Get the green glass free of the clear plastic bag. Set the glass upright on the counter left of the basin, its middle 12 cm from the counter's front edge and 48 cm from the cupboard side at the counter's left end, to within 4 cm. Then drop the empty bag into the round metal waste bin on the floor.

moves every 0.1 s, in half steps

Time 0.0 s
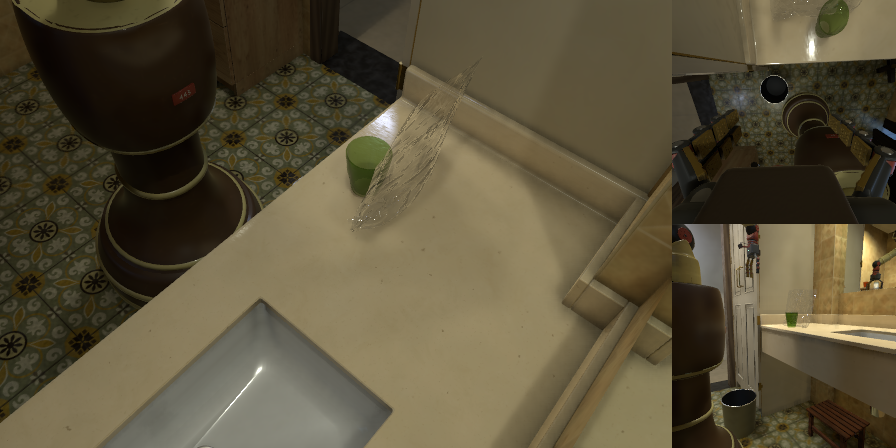C554 R505628486499600500434499425132e415510506

R496496499500500500476
R498502493
R501510484499498497500
R504524468497496495500
R507534452495496494500
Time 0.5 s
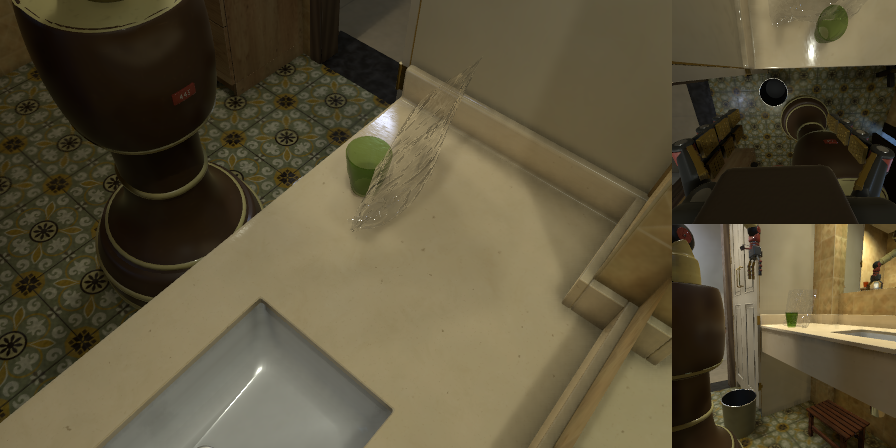C554 R506632481501600499436500423125e416511505

R511546438496496492500
R514554427494494492500
R515562419492492491500
R515562417491492489500
R513562416491492489500
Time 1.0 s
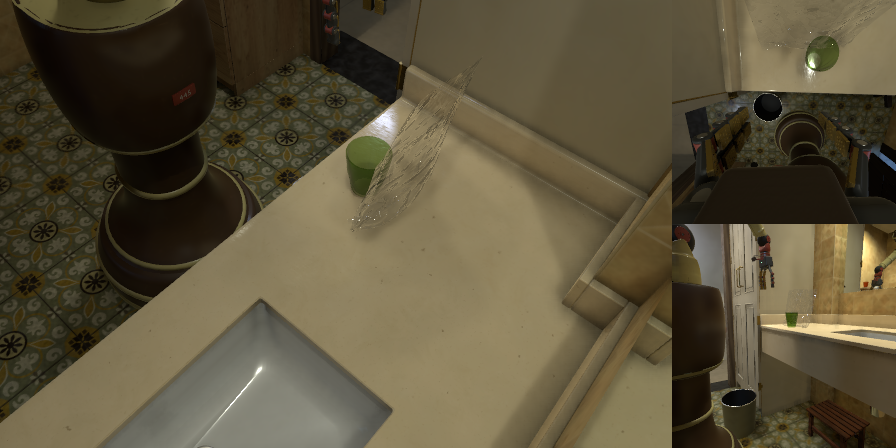C554 R511648461508600495440501420108e426516497

R513562416491492489500
R514562414493492489500
R513562416493494489500
R515562417491494489500
R515562419490492491500
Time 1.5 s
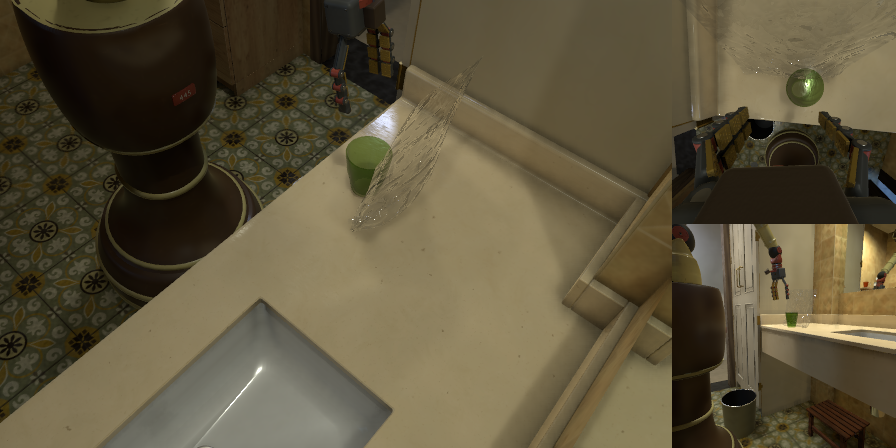C554 R515664442516598491445501416108e436525485

R513554424492492491500
R511544437492494491500
R507534452494496492500
R504522468495498494500
R502510482
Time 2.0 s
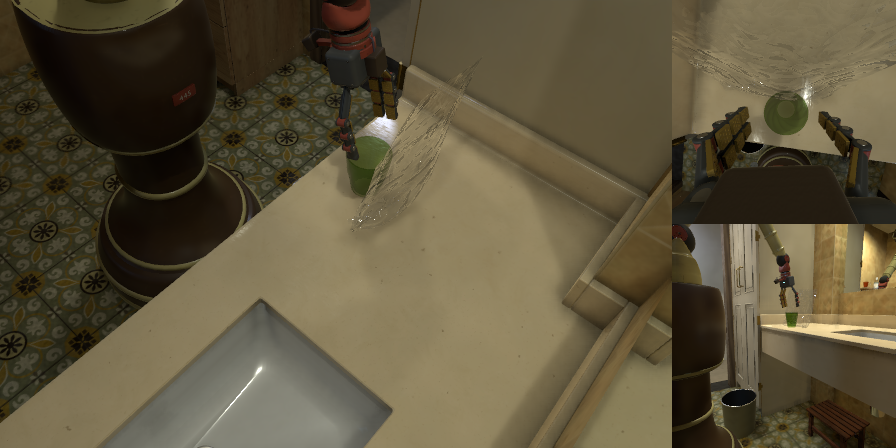C554 R518676426522597488450500414108e443533475

R500500494
hold
hold
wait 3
R496494499
hold
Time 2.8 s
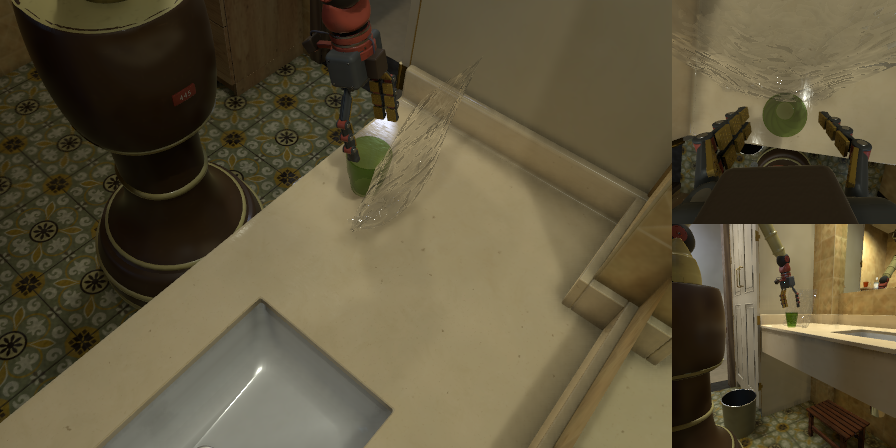C554 R519676426522597487450500414108e443533475

hold
hold
R498510499
R498524499
R499540497
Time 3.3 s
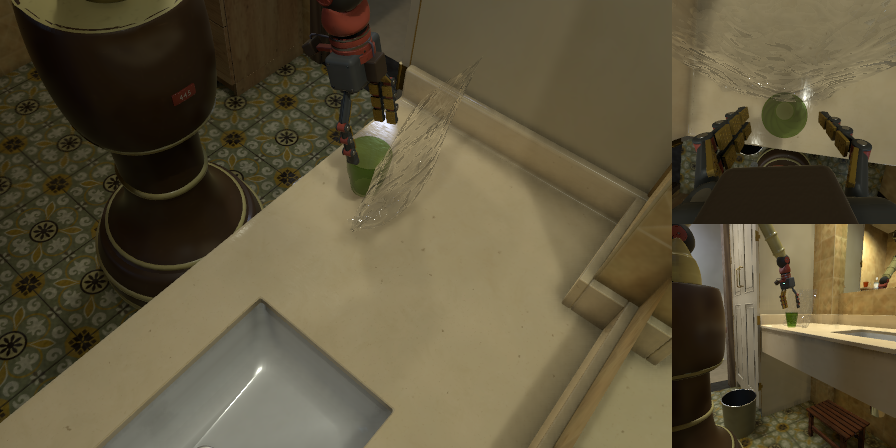C554 R519679426522597487450500414108e444535474

R499546497
R499550497499498497500
R499548497
R499538497
R499528497
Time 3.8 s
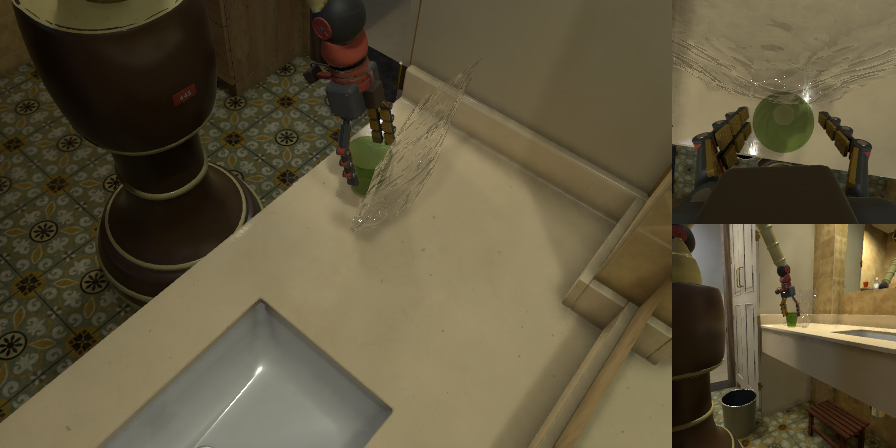C554 R519691425523597487450500413108e450542470

R499514497
hold
hold
R497494501500500500469
hold
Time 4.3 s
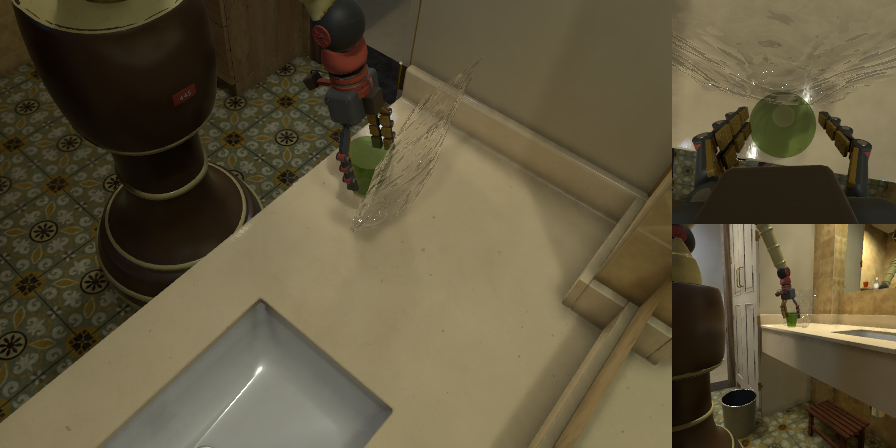C554 R519694425523596487450500413108e451544469

hold
hold
hold
hold
hold
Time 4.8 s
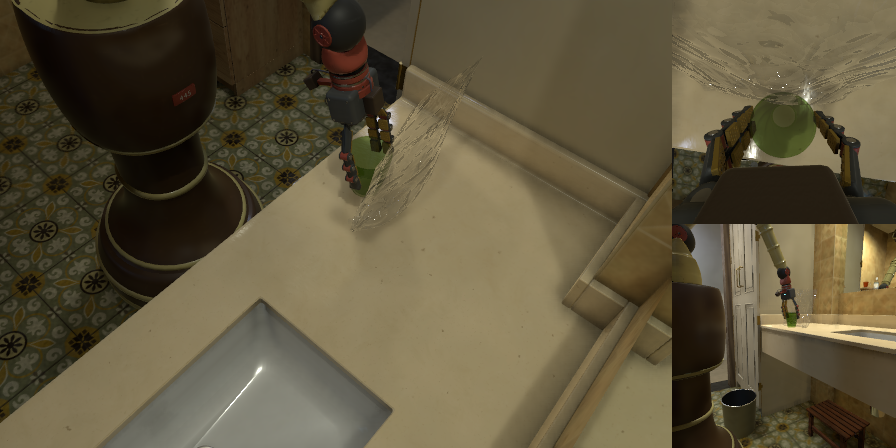C554 R519694425523596487450500413090e451544469

hold
hold
hold
R496498499500500500494
hold
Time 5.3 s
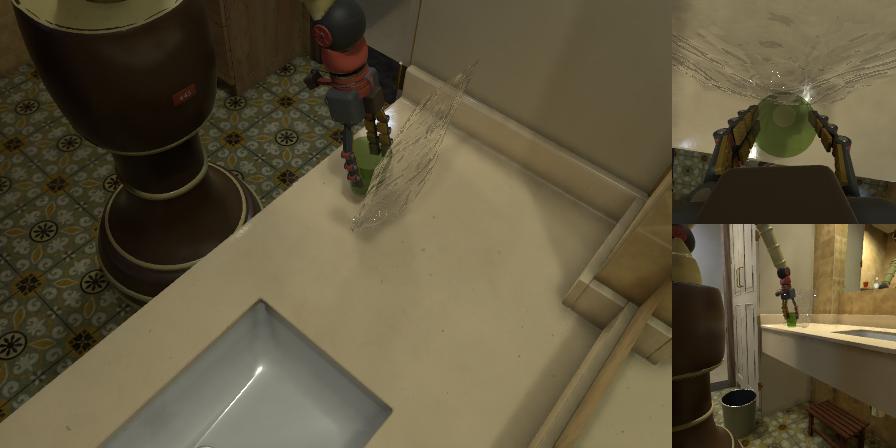C554 R519694425523596487450500413081e451544469

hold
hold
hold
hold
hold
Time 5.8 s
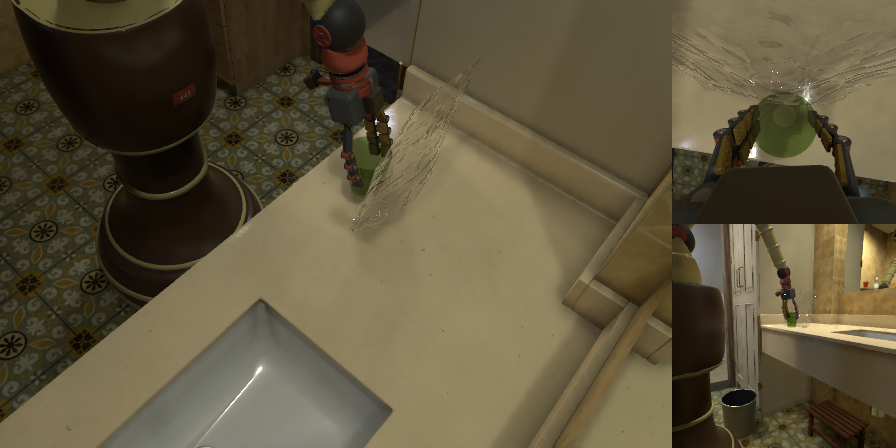C554 R519694425523596487450500413080e451544469

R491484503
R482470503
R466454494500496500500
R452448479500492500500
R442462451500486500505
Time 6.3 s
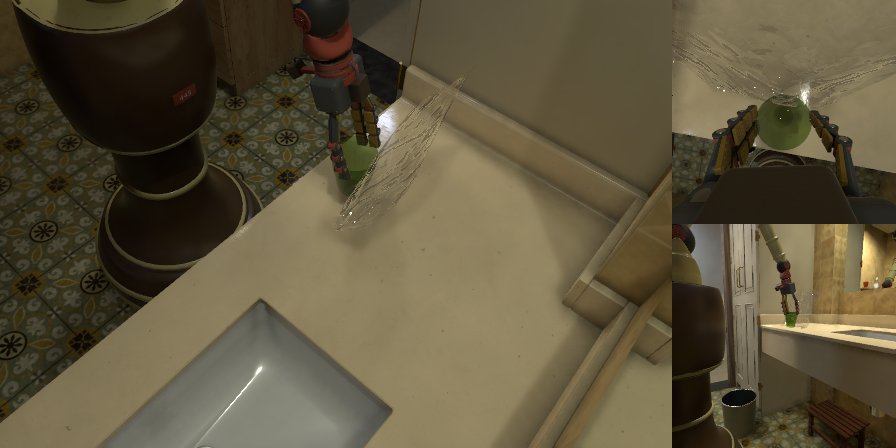C554 R512685422524596488454500411083e444538471

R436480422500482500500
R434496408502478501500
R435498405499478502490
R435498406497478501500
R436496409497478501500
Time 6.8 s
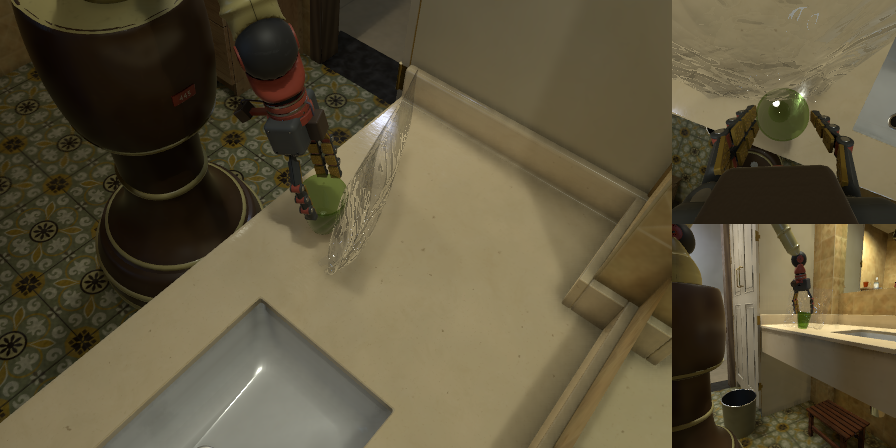C554 R497684401525597493471501404085e434540459

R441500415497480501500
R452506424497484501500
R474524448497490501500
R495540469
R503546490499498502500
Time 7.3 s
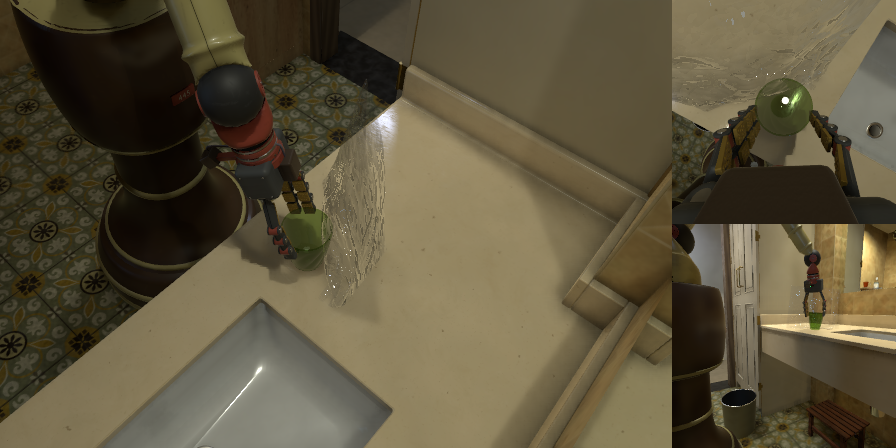C554 R488689383526596496484500401080e430547448

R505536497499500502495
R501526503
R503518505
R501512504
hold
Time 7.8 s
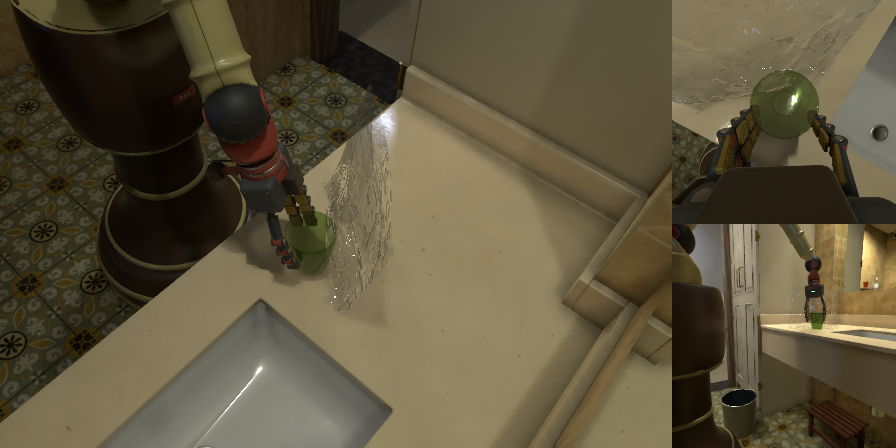C554 R489694382526597496484500401076e432551445

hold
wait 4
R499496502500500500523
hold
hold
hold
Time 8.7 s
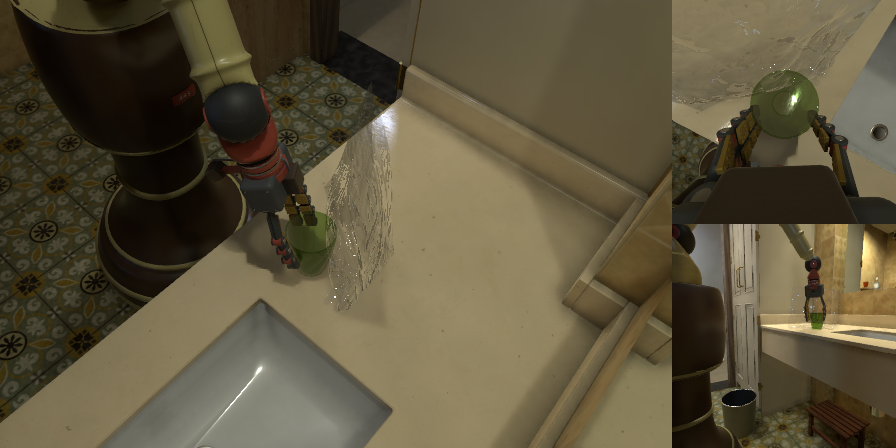C554 R489694382525597496484500401076e432550446

hold
hold
hold
hold
hold
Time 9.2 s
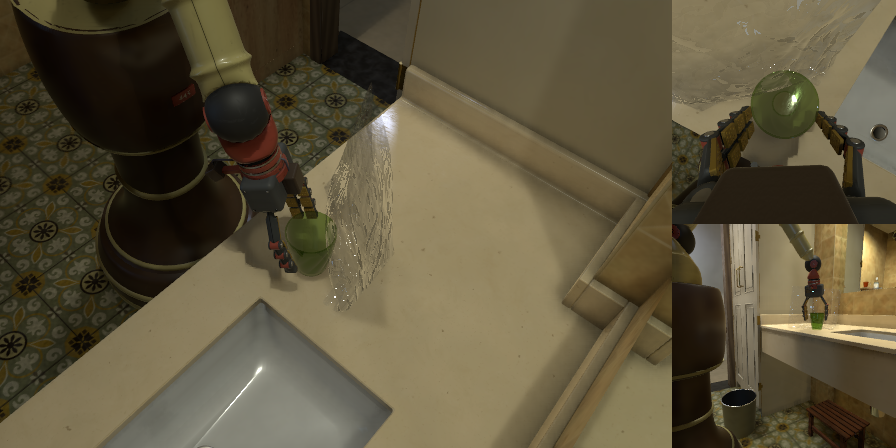C554 R489694383525597496484500401099e432550446

hold
R499498502500498500500
R502498501499494502500
R506496500499490502500
R513496500499486504500
R517496499500480506500
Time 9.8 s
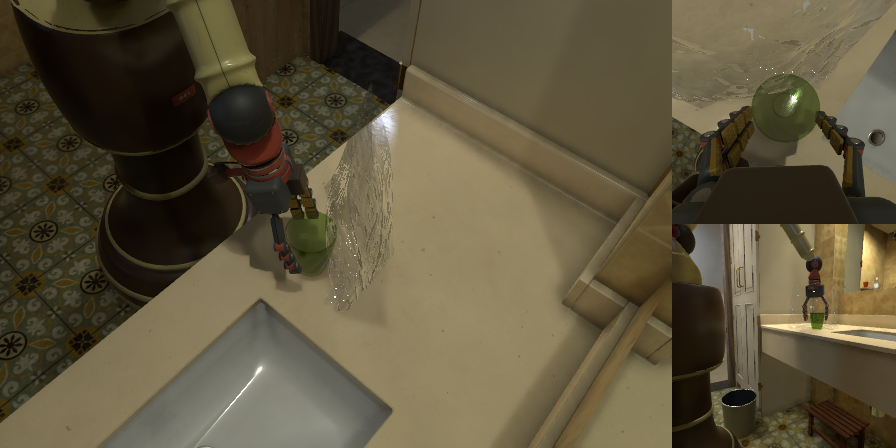C554 R490694382524597497489500401099e433551445

R520496498500474506500
R520496498500472506500
R517496499500476506500
R515496500498480506500
R510496501499486504500
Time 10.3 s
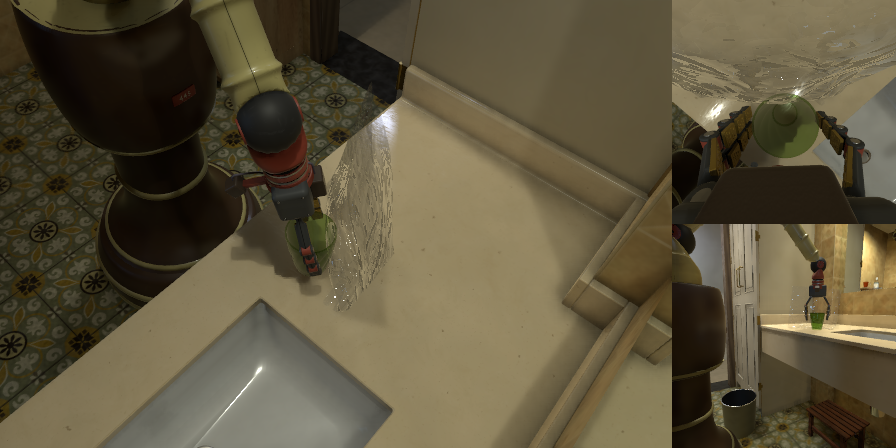C554 R495694381518598502513500401099e438555443

R508496500499490502500
hold
hold
R497496501500500500476
hold
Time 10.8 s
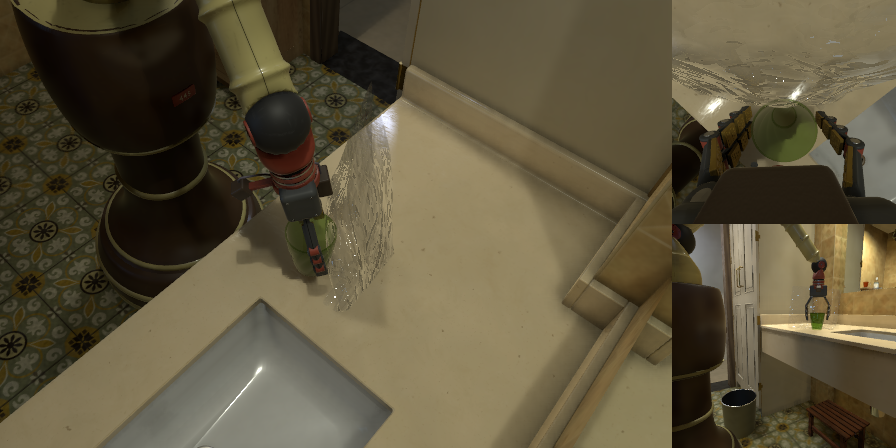C554 R496694381517599503518500402099e439555443

hold
hold
hold
hold
hold
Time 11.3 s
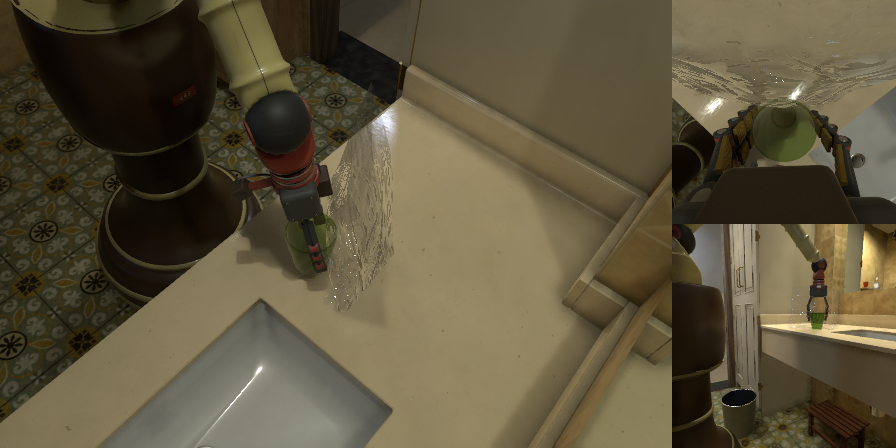C554 R496694381517599503518500402081e439555443

hold
R499498502500500500493
R499498502500500500504
hold
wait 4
R493488502
